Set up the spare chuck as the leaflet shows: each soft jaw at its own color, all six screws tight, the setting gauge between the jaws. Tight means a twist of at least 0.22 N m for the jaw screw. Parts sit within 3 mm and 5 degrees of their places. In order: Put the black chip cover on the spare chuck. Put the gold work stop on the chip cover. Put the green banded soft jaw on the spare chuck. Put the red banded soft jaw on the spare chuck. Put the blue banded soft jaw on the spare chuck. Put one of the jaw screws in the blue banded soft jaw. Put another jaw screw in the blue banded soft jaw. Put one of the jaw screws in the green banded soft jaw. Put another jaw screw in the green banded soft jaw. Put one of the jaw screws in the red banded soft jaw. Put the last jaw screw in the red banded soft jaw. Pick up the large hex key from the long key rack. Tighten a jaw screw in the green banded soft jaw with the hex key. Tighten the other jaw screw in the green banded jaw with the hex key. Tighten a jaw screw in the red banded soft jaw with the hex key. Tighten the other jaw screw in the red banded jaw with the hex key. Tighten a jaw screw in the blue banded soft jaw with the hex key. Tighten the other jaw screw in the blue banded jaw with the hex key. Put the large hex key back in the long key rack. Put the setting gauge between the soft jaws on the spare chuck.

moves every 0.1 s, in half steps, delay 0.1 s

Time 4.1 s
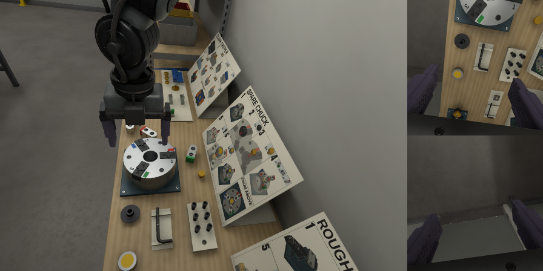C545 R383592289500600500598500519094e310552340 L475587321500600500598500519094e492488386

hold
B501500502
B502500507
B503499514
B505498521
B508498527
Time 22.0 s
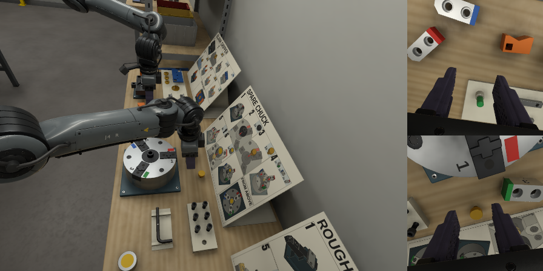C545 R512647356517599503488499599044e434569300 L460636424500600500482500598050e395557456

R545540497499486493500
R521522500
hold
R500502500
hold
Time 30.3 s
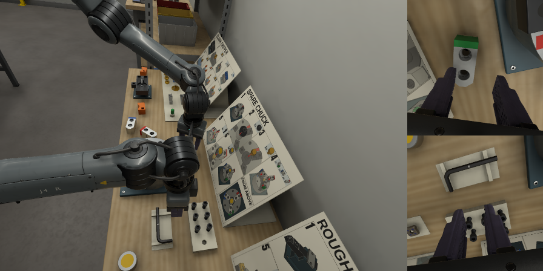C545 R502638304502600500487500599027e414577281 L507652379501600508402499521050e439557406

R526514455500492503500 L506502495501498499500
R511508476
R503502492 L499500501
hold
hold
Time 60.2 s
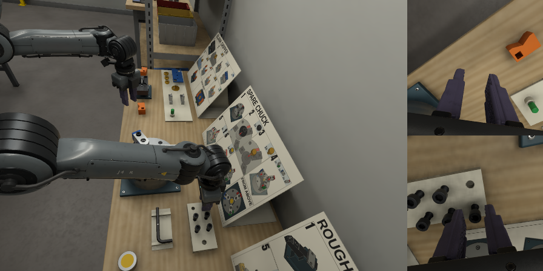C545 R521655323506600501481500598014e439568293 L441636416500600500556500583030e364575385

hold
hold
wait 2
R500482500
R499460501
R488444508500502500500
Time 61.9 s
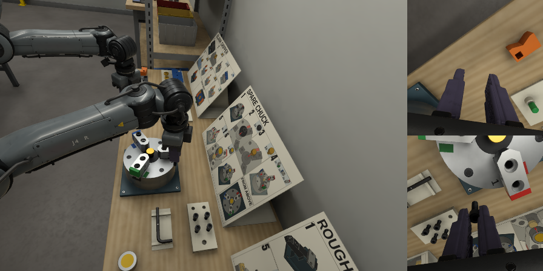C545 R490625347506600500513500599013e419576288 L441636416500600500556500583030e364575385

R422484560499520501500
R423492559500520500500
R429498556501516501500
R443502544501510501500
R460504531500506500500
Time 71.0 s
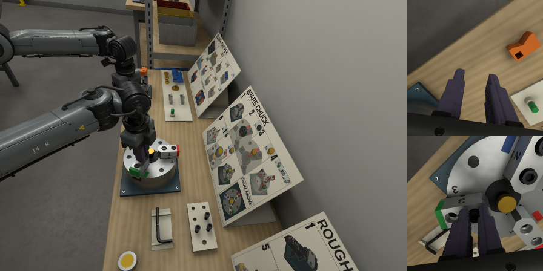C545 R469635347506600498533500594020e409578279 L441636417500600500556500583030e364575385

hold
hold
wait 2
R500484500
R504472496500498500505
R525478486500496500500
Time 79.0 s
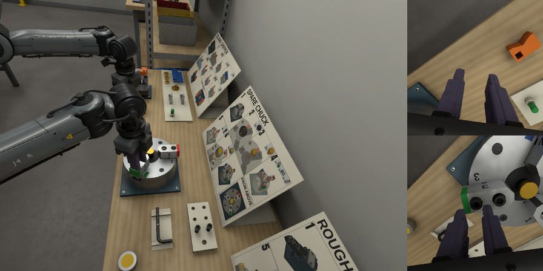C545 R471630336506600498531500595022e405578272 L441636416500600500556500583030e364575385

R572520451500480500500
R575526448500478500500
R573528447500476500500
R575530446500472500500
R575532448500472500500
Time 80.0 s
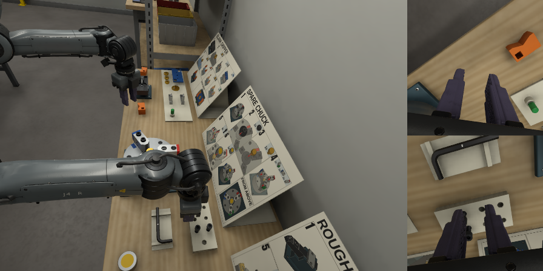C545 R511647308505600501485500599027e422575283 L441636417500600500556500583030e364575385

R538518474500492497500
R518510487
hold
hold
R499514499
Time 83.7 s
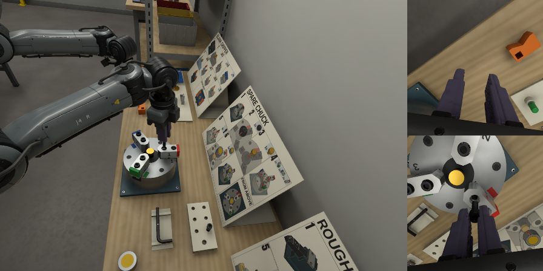C545 R483623360506600498533500594013e422574293 L441636416500600500556500583030e364575385

R500522500
R500526500
R500530500
R500534500
R500530500
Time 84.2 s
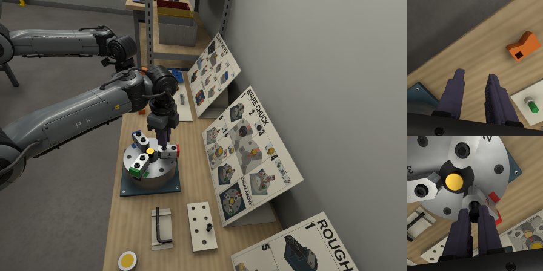C545 R483630360506600498533500594013e420574294 L441636416500600500556500583030e364575385

R500520500500500500510
R500512500500500500509
hold
hold
R500500500
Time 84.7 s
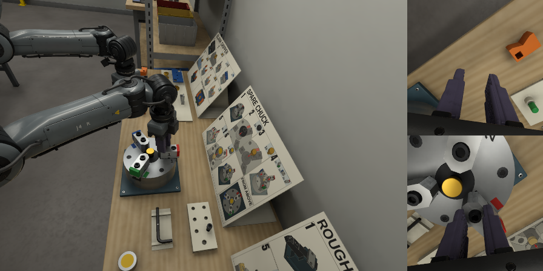C545 R483634360506600498533500594023e420574295 L441636417500600500556500583030e364575385

hold
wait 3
R501484499
R506470495500500500505
R521480476500496500500
R536496454500492500500
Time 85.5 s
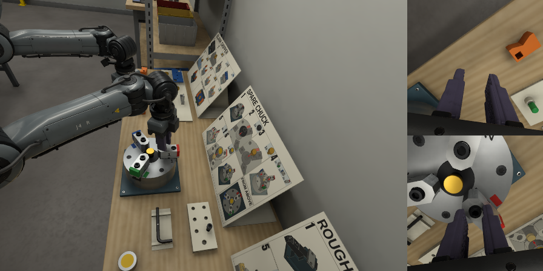C545 R485630358506600498532500595022e421575293 L441636417500600500556500583030e364575385

R547510433500486500500
R558520424500480500500
R561526421500478500500
R562528422500476500500
R561530421500474500500
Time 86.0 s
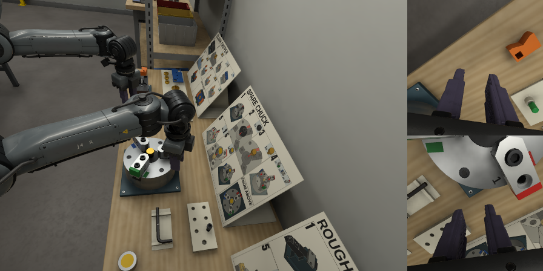C545 R499635339506600499516500599027e421575289 L441636416500600500556500583030e364575385

R561530421500472500500
R561532421500474500500
R560534424499474499500
R559534425499476499500e544488477
R554532429501482499500e548484475
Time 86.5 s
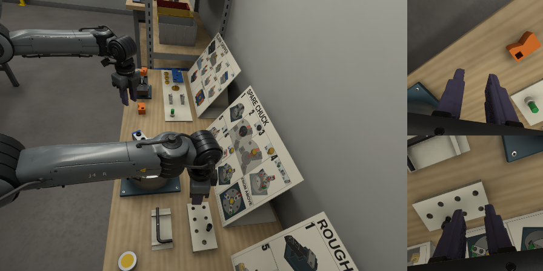C545 R516644317506600500490500600027e431573286 L441636417500600500556500583030e364575385

R544526441501488499500e541484482
R530520462500492500500
R515510481
R505502493
hold
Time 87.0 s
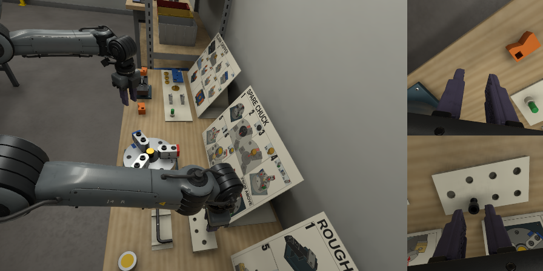C545 R525650306506600501482500598027e438570283 L441636417500600500556500583030e364575385

hold
hold
hold
R500514500
R500526500
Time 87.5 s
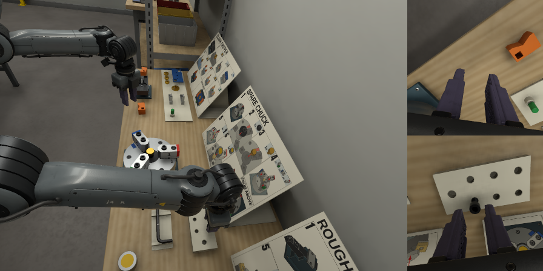C545 R525651306506600501482500598027e438569283 L441636416500600500556500583030e364575385

R501524499
R500516500500500500473
R500510500
hold
hold
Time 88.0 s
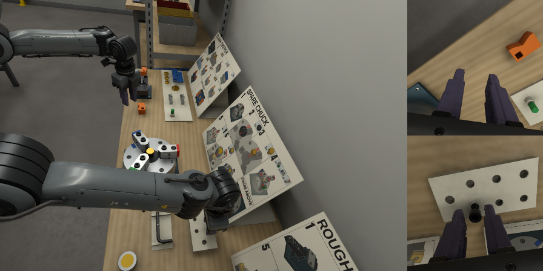C545 R525655306506600501482500598014e440568283 L441636417500600500556500583030e364575385

hold
hold
hold
R500480500
R500460503
R492452515
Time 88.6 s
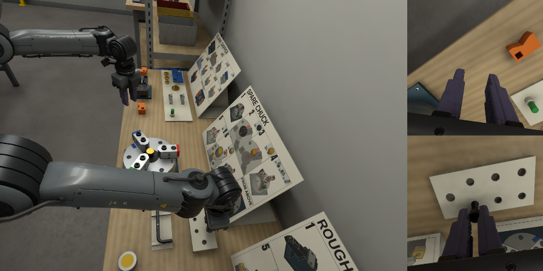C545 R525651306506600501482500598013e438569283 L441636416500600500556500583030e364575385

R480452532500504500500
R468450554500512500500
R455446570500518500500
R451448580500522500500
R451454580499524501500
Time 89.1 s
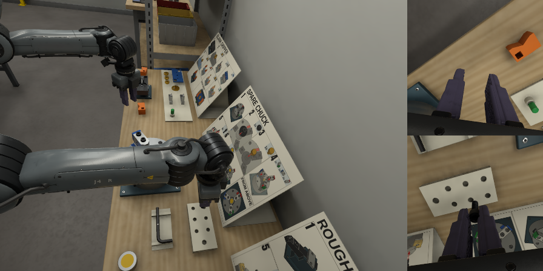C545 R515636321507600500494500600013e428573287 L441636417500600500556500583030e364575385

R451458583500526503500
R450460585501528501500
R448464585500528500500
R448470585500528500500
R448476585500524500500
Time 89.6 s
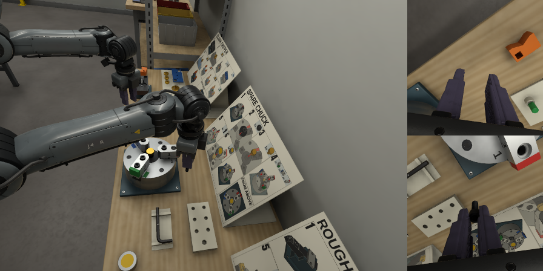C545 R499625347506600498523500597013e425574292 L441636416500600500556500583030e364575385

R449480584500520500500
R460488569500514500500
R471494548501508501500
R485498525501504501500
hold
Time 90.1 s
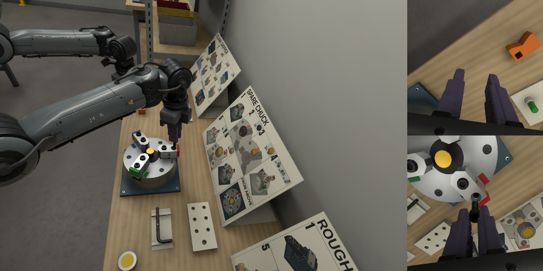C545 R491623361506600498533500594013e426572297 L441636417500600500556500583030e364575385

hold
hold
R500508500
R500516500
R500520500
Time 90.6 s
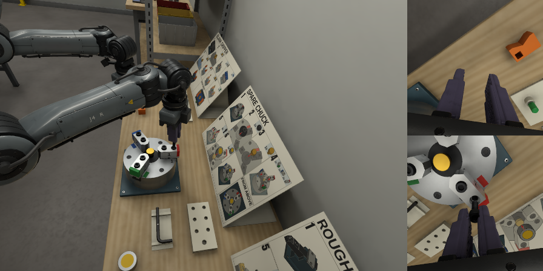C545 R491625361505600498533500594013e425572297 L441636416500600500556500583030e364575385

R500524500
R500532500
R500536500
R500530500
R500520500500500500510
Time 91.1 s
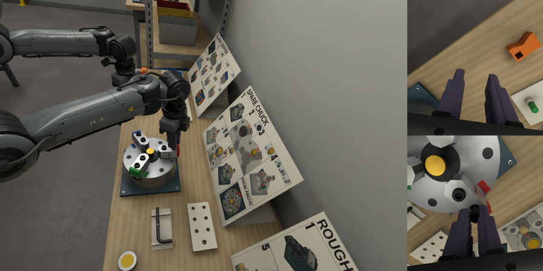C545 R491633361505600498533500594013e424572299 L441636416500600500556500583030e364575385

R500512500500500500509
hold
R501502499
hold
R500500500
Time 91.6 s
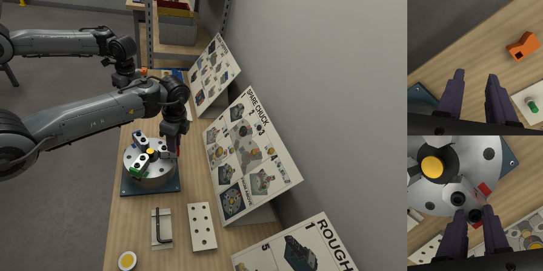C545 R491635361505600498533500594022e424572299 L441636416500600500556500583030e364575385

hold
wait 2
R499484499
R500470494500502500506
R498478474500508500500
R494492452500516500500
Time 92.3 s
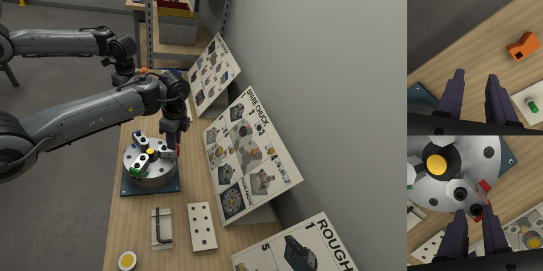C545 R491630359505600498535500594029e424573296 L441636417500600500556500583030e364575385

R491510427503532500500
R489526413504548502500
R488536409503558503500
R490540412503564503500
R490546415503566503500
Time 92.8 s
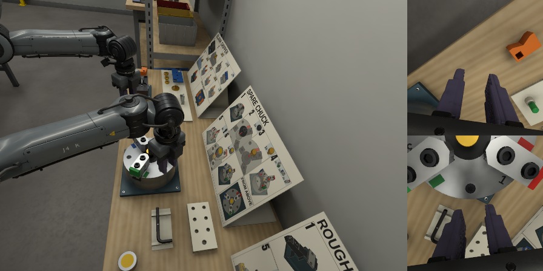C545 R488637336503600499574498567028e413577286 L441636416500600500556500583030e364575385

R489552416503566503500
R488556422500560503500
R491556430500550503500
R494548446501534501500
R495534464500520500500
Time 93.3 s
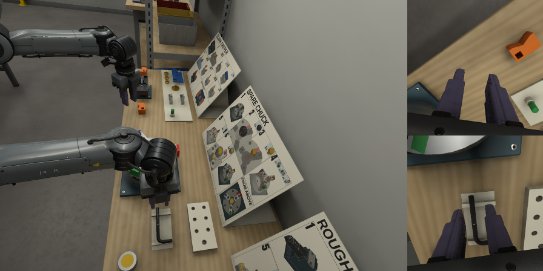C545 R486652315500600501597500522028e404578288 L441636416500600500556500583030e364575385

R497518481
R500504494499502499500
hold
hold
hold
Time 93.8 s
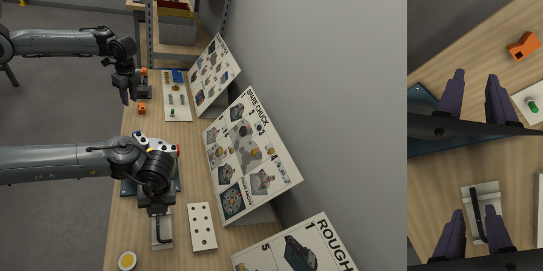C545 R485654313500600500598500518028e403578288 L441636416500600500556500583030e364575385

hold
R503500500
R503498500
hold
R500500500
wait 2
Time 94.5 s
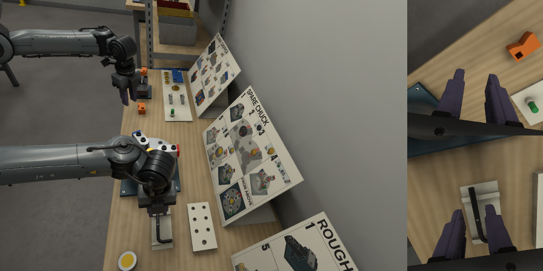C545 R485654313500600500598500518028e403578288 L441636416500600500556500583030e364575385

R502514490
R504530483
R502536485
R502536490
R500528494
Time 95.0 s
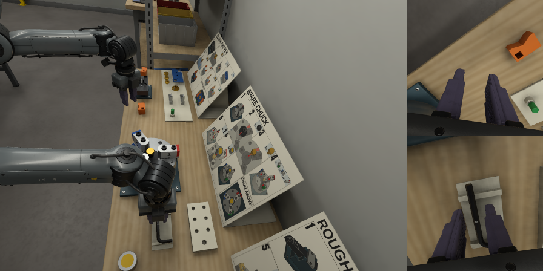C545 R486662310500600500598500518028e404577291 L441636417500600500556500583030e364575385

R499516499500500500472
R500508500
R500504500
R500502500
hold
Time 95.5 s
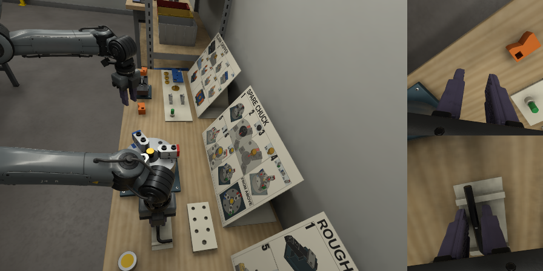C545 R486664310500600500598500518009e405577292 L441636416500600500556500583030e364575385

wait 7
R499502499
hold
hold
R497482500 L501500489500500500497
R497460500500496500500 L503500476500500500497
R496450501503474494500 L503498462500502500500
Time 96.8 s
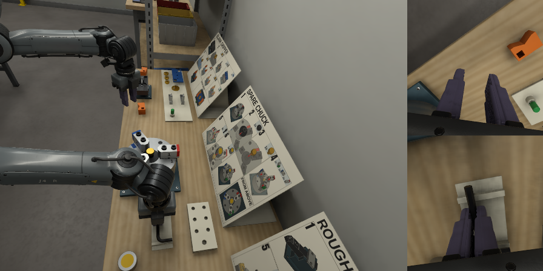C545 R486659310501600500598499520008e403578290 L441636414500600500556500583030e363575386

R496450504508446488500 L504496451500504500500
R496456504512426478500e434500487 L503498438499506499500
R498460507514414468500 L503498432499506499500
R495464507511410458500 L503498429499506499500
R495468510508412452500 L505498431499506499500
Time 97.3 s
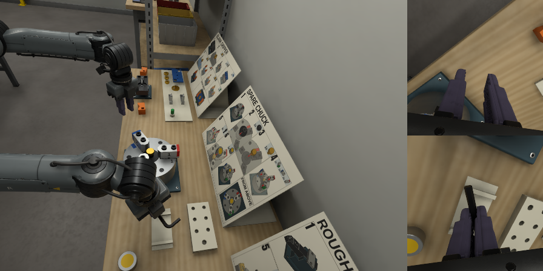C545 R485647311521597516558475577008e386577288 L442635397501600500560500580027e358574392

R494472508504414448500 L505498431499508499500
R495474507497418443500e452490459 L506496432497508500500
R493474507493422439500e457492423 L505496431497508500500
R490474507489424434500e462490410 L505498428499508499500
R488476511485428430500e465484413 L505498431499508499500
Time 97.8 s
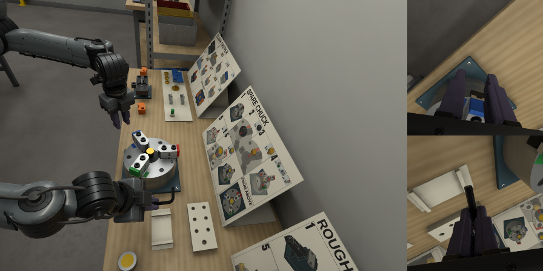C545 R483640313548578540470472591008e372574276 L443634377502600499566500575027e360575398

R487476509481434425500e470480419 L506496432499508499500
R486478505476440422500e474478429 L506496430499508499500
R484480506473446419500 L505498431497508500500
R481480506470454416500 L505498431497508500500
R477482505466460415500 L505496431499506499500
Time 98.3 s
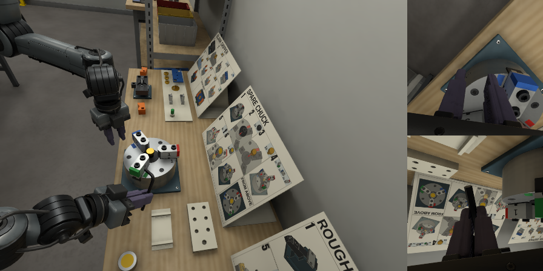C545 R478633315568545558427536558008e366568257 L445634358502600497572500570027e369577400

R474484504462466413500 L505496431499506499500
R473488506459474410500 L506498432499506499500
R469490504456480410500 L505498437499506499500
R464494505456486416500 L503496446
R463502504461492430500 L503498459
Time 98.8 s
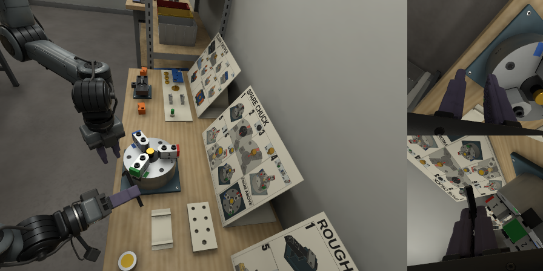C545 R470630317576509565476596515008e368566248 L446633340503600497575499566027e379578398

R466506504469496447500 L503498470499502501500
R481504503483500472500 L501498486
hold
R500500503500500500500
hold
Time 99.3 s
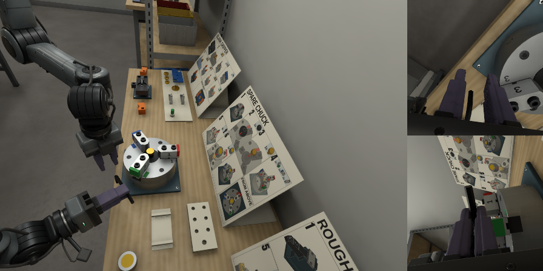C545 R465631317576500565500600500008e370567248 L446633336503600497576500565027e381578396

L502500496
L513502485
L527504470
L534504463499500499500
L531504466
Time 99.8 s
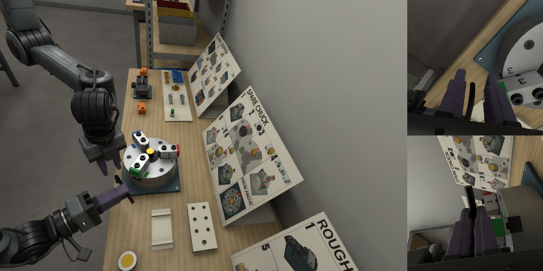C545 R465631317576500565500600500008e370566248 L451633331503600496576500565027e387578393

L521502476
L514502482500502500473
L508502490
L504500496
hold
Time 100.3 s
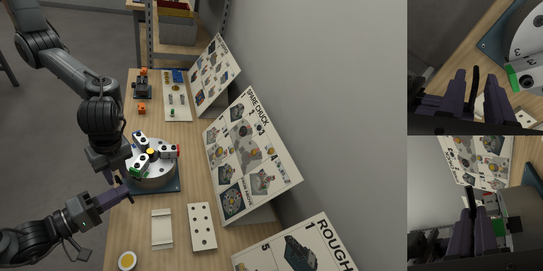C545 R465631317576500565500600500008e370566248 L455634327503600496576500565027e392577390

hold
hold
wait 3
R500500500500500500520
hold
hold
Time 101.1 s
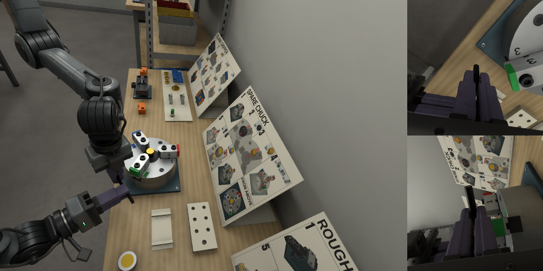C545 R465631317576500565500600500016e370566248 L455634327503600496576500565007e392577390

hold
hold
hold
R490500492
R476500479
